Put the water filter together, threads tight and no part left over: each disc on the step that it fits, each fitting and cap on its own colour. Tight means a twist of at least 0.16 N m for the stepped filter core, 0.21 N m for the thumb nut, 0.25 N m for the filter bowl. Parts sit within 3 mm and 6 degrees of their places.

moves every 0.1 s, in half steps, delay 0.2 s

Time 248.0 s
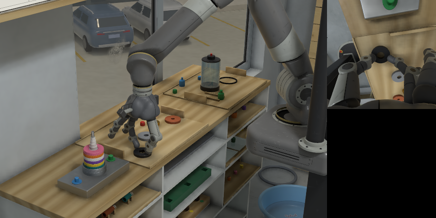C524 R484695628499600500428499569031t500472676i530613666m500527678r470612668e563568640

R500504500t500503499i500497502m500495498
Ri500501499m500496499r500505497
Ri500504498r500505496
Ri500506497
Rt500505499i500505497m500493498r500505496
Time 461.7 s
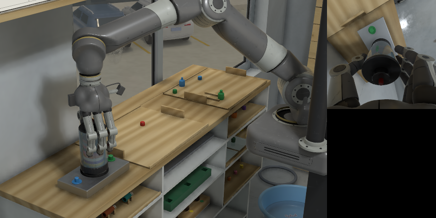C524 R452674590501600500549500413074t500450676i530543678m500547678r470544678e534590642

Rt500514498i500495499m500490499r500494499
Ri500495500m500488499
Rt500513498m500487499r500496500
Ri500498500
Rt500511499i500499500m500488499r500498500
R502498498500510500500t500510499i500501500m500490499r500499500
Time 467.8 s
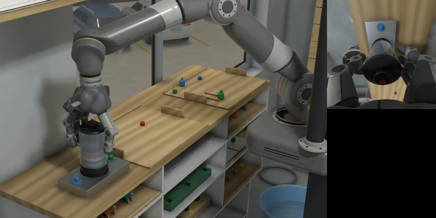C524 R451674590500600500416500554091t500443676i530553678m500557678r470553678e540586629

R502500502500400500500
R500500502500402500500
R500500502500402500500
R500500500500402500500
R500500500500402500500
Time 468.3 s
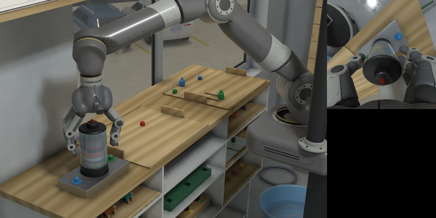C524 R451674590500600500408500461092t500442676i530556678m500557678r470556678e538587634

R500500500500402500500
R500500500502402500500
R500500500502402500500
R500500500500402498500e488512519
R500498500500406498500
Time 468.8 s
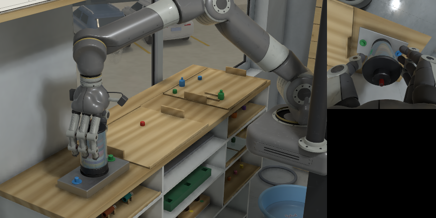C524 R452674589500600500479500402092t500441676i530556678m500557678r470556678e536588639

R500498500500424500500
R502500496500446500500
R500500500500472500500
R500500502500492500500
hold
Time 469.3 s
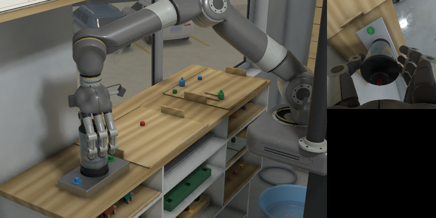C524 R452674589501600500548500413092t500441676i530556678m500557678r470556678e534590642

hold
Rt500504500i500496500m500496500r500496500
Rt500512500i500488500m500488500r500488500
R500498500i500488500
Rt500505500i500496500m500495500r500496500
Rm500501500
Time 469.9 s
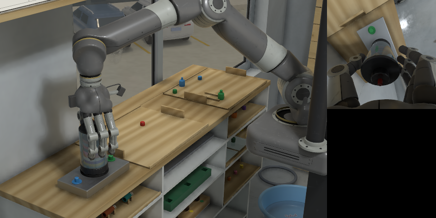C524 R452674589501600500549500413085t500445676i530552678m500553678r470552678e534590642

Rt500506499i500500499m500499500r500500499
Rt500512498i500496499m500496499r500496499
hold
Rt500514498i500493500m500493499r500493500
Rt500514498i500494500m500491499r500494500
Ri500495500m500490499r500495500
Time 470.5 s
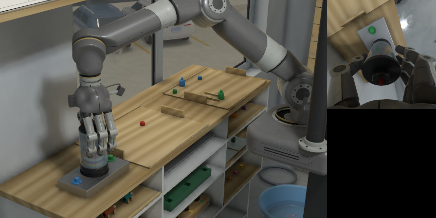C524 R452674590501600500549500413073t500451676i530544677m500548678r470544677e534590642

Rt500514498i500496500m500489499r500497500
Ri500498500
Rt500513499m500490499
Rt500512499r500499500
R504498496500502500500t500510499i500501500m500491499
R502498496500510500500r500500499
R502500496500520500500
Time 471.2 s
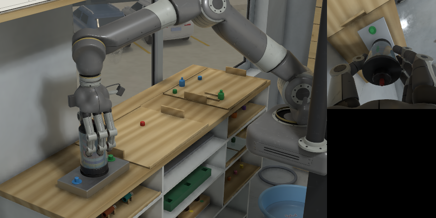C524 R452674590501600500549500413072t500452676i530538677m500547678r470539678e534590642

R502500496500534500500
R502500496500546500500r500500501
R502498496500554500500t500511499
R502498496500558500500r500499500
R502498496500560500500
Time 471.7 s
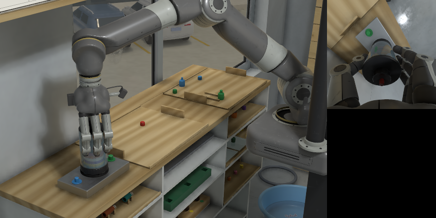C524 R452674590501600500526500403072t500452676i530538677m500547678r470540677e534590641

R500498498500562502500
R500498498500560502500
R500498498500560500500
R500498498500562500500
R500498498500562500500
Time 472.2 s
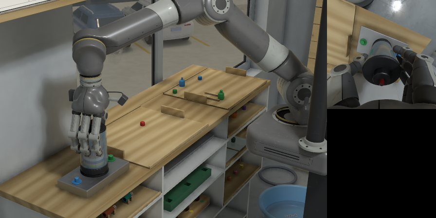C524 R452674590500600500470500405072t500452676i530538677m500547678r470539677e536589638

R500498500500560500500
R498498500500560500500
R498498500500562502500e502498498
R498498500500562502500
R498498502500560500500
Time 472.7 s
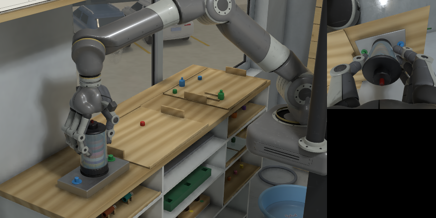C524 R451675590501600500422501438072t500452676i530539677m500548678r470540677e537588636

R498498502500560500500
R498498502500560500500
R498498502500560500500
R500498502500560502500
R500498502500560502500
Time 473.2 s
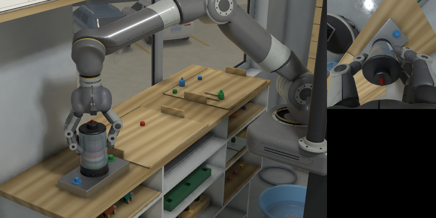C524 R451675590501600500400500492072t500453676i530539677m500548678r470540677e538587634

R500498502500560500500
R500498502500560500500
R500498502500560500500t500509498
R500498502500560500500
R500498502500560500500r500499500
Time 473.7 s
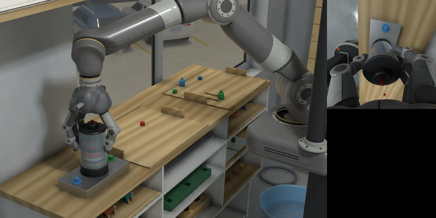C524 R451675590500600500416500554072t500453676i530539677m500548678r470540677e540586630

R502498502500560500500t500509499
R502498502500560500500
R502498502500558500500
R502498502500558500500
R504498502500560500500
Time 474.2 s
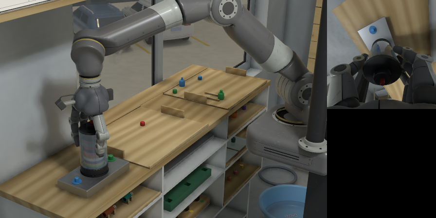C524 R451675590499600500454500589072t500453676i530539677m500548678r470540677e541586627

R504498502500556500500
R504496502500548500500
R504496502500538500500
R504498502500526500500
R504498502500514500500
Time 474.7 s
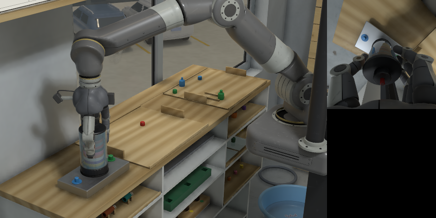C524 R451675591499600500510500599072t500453676i530539677m500548678r470540677e542586624

hold
hold
R502498502500500500500
hold
hold
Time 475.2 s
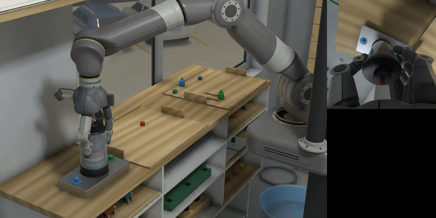C524 R451675591499600501520500598072t500452676i530539677m500548678r470540677e542586623

hold
R500498500500500500500
hold
R502498502
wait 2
R502498502500484498500t500505500m500496500
R504498502500462498500t500499500m500501500r500501500
R504498502500438500500t500498500i500502500m500502500r500502500
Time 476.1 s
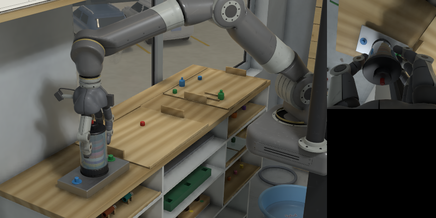C524 R451675591499600500516500599072t500452676i530539677m500548678r470540677e542586623

R504498502500416500500t500497500i500504500m500503500r500503500
R502500502500404498500t500497500i500505500m500504500r500505500
R500500502500400498500t500492500i500513500m500508500r500513500
R500500502498400500500t500490500i500514501m500508500r500514501
R500500502498402500500t500493500m500504500
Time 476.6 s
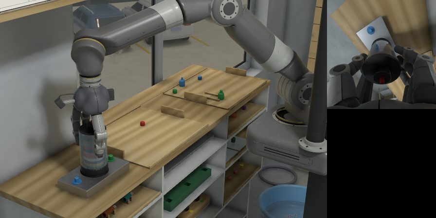C524 R451675591500600500449500586080t500449676i530543677m500552678r470543677e541586627

R500500502500402500500i500506500
R502500500500402500500m500499500r500502500
R502500502500402500500
R500500504500402500500
R500502502500402500500
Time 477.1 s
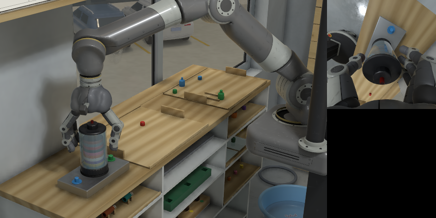C524 R451675590500600499400500497093t500441676i530556678m500557678r470556678e539586633

R500500500500402500500
R500498500502402500500
R498500500502402500500
R498502498500402500500
R498500500500402500500
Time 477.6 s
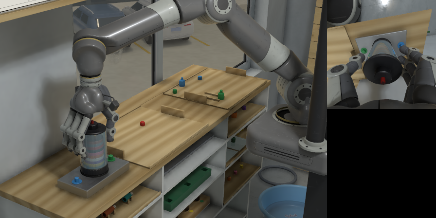C524 R451675590500600500438500422092t500441676i530556678m500557678r470556678e537587637

R500498500500402500500
R500498500500402500500
R500498500500416500500e490510517
R500500500500436500500
R500500498500462500500
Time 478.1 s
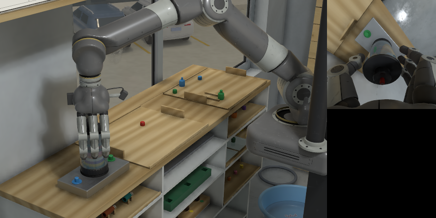C524 R451675590500600500527500404092t500441676i530556678m500557678r470556678e535589641

R500498498500486500500
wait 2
Rt500501500i500499500r500499500
Rt500509500i500490500m500491500r500491500
Rt500512500i500487500m500488500r500488500
Rt500511500i500488500m500488500r500488500
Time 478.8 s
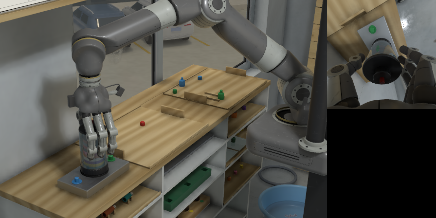C524 R452675590500600500549500413092t500442676i530556678m500557678r470556678e534591643

Rt500504500i500495500m500495500r500495500
Rt500500499i500500501m500499500r500500499
Rt500506499i500499500m500497499r500499499
Rt500512498i500495499m500494499r500495499
Rt500516498i500493499m500491499r500493500
R502500500t500514498
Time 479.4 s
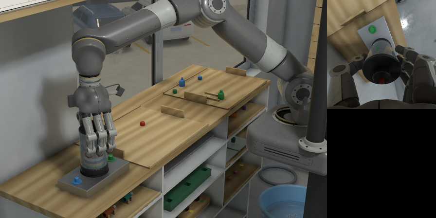C524 R451675590500600500549500413074t500451676i530544678m500548678r470544677e534591642

Rt500515498i500494500m500487499r500494500
Rt500515498i500493500m500485499
Rt500516498
Rt500515498i500495499m500486499
R502500500502504500500m500487499
R502500500502510500500t500515498i500496499r500498500
R502500500500518500500t500514498
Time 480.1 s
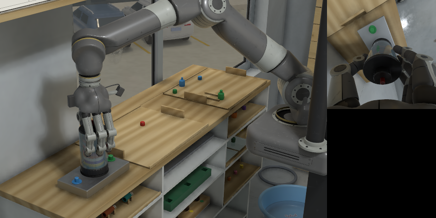C524 R451675590500600500549500413072t500453676i530539678m500548678r470538678e534591643

R502500500500526500500
R504502500500530500500
R504502500500534500500
R502502500500538500500
R502502500502540500500
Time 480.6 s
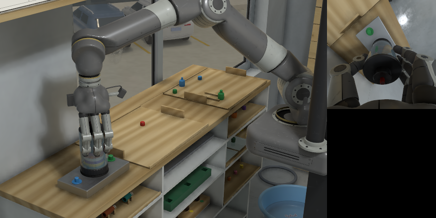C524 R451675590500600500532500405072t500453676i530539678m500548678r470538678e534590642

R502500500502538500500
R500500500500538500500
R500500502500538500500
R500500500500538500500
R500502500500538500500
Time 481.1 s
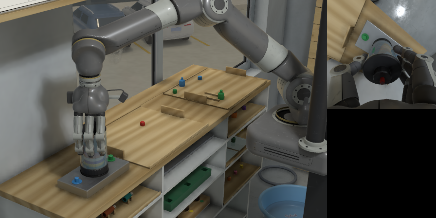C524 R451675590501600500496500400072t500453676i530539678m500548678r470538678e535589640

R502500500500536500500
R502500500502536500500
R500500500500538500500
R500500502500538500500
R502500502500536500500
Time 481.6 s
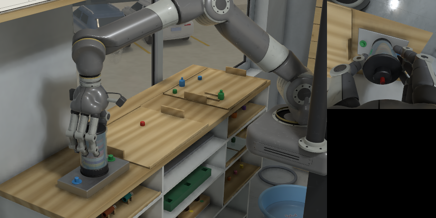C524 R451675590500600500460500408072t500453676i530539678m500548678r470538678e536589638

R500500500500536500500
R500500500500538500500
R500500500500538500500
R500502500500536500500
R500502500500536500500
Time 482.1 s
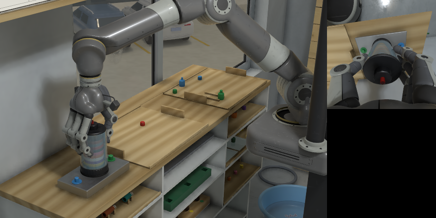C524 R451675590500600499430500429072t500453676i530539678m500548678r470538678e537588637

R500500500502536500500
R500500500500536500500
R500500500500538500500
R500500500500538500500
R500502500500536500500
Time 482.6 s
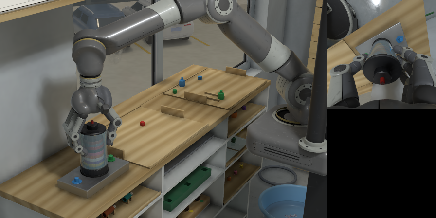C524 R451675590500600500409500458072t500453676i530539678m500548678r470538678e538587635

R500500500500536500500
R500500500500538498500
R500500500500538500500
R500500500500536500500
R500500500500536500500
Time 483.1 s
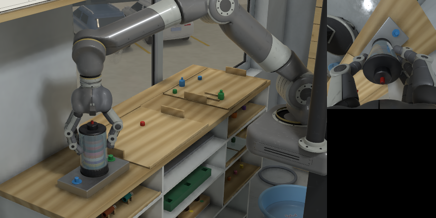C524 R451675590500600500400500494072t500453676i530539678m500548678r470538678e538587633

R500502502500536500500
R500502502500536500500e498500500
R500502502500538500500
R500502502500532500500
R500500500500488500500
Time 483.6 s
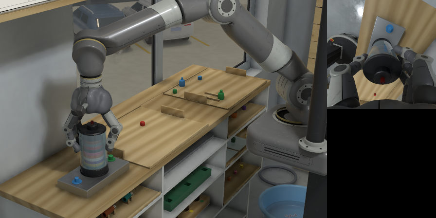C524 R451675590500600500404500529072t500453676i530539678m500548678r470538678e539586631

hold
hold
hold
hold
R500500500500500500500
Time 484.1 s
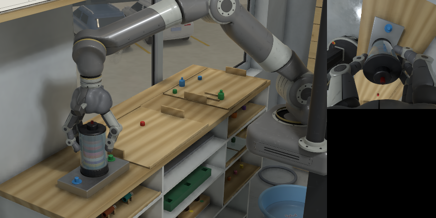C524 R451675590500600500405500531072t500453676i530539678m500548678r470538678e539586631

R500498500500502500500
R500500500500502500500
R500500500500502500500
R500498500500502500500
R500498500500504500500t500513499m500488499r500498499
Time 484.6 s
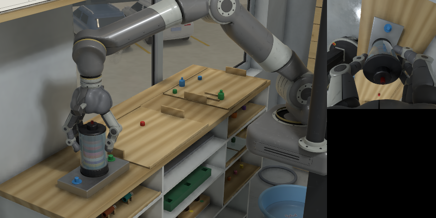C524 R451675590499600500406500533072t500453676i530539678m500548678r470538678e539586631

hold
hold
hold
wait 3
R500500500500504500500
hold
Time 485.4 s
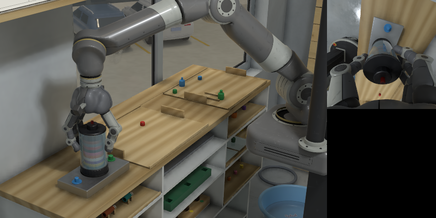C524 R451675590500600500406500534072t500453676i530539678m500549678r470538678e539586631

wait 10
Rt500506500i500498500m500493500r500498500
Rt500499500i500499500m500499500r500499500
Rt500499500i500502500m500501500r500502500
Rt500497500i500503500m500503500r500503500
Rt500497500i500505500m500504500r500505500
Rt500492500i500512500m500508500r500512500
Rt500485499i500519500m500515499r500520500
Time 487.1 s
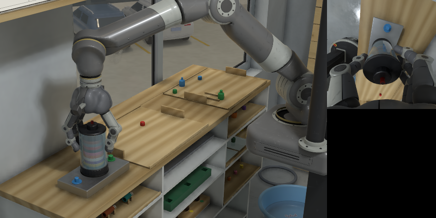C524 R451675590500600500407500536076t500451676i530541678m500550678r470540678e539586631

Rt500478499i500525500m500521499r500526500
Rt500482500i500520500m500516500r500520500
Rm500507500
Rm500499500
Ri500501500
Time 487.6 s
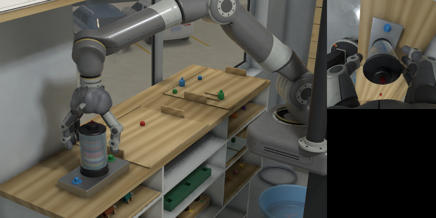C524 R451675590500600500407500536119t500430676i530568678m500572678r470568678e539586631

Rr500501500
hold
hold
hold
R503498510
R508498521
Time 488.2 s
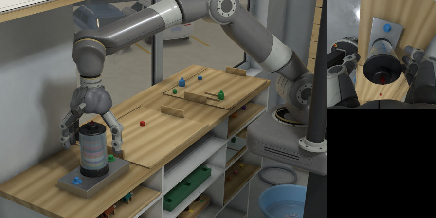C524 R451675590500600500407500536120t500427676i530570678m500571678r470570678e539586631

R514498533
R517496542
R522496554
R523496562500498500500
R525496566500492500500
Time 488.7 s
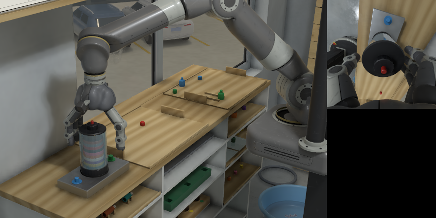C524 R454675597500600500407500536120t500427676i530570678m500571678r470570678e542582635

R525496566502486498500
R521496558504480498500
R518500550506474497500
R520504550508470497500
R520504554508468499500
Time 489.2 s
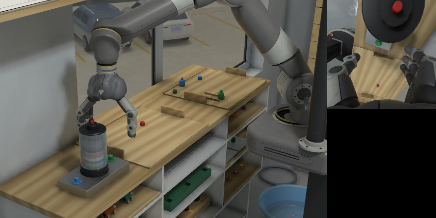C524 R460674616500600501403500523120t500427676i530570678m500571678r470570678e551575644

R520506556508466499500
R520508554508466499500
R518506552508468499500
R520502550508468499500
R519500548506468501500
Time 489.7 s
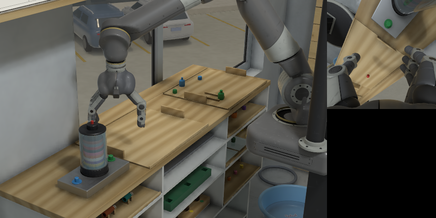C524 R465675629499600507400500494120t500427676i530570678m500571678r470570678e555572648

R522502550506468501500
R522504552506468501500
R522506552506470503500
R522508552506470503500
R523510548506470503500
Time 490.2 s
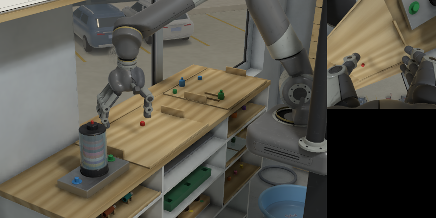C524 R471676643495599513407500463120t500427676i530570678m500570678r470570678e563567652

R523514548506470503500
R523514548506470503500
R522512550506470503500
R522512550504470504500
R520512550504472504500
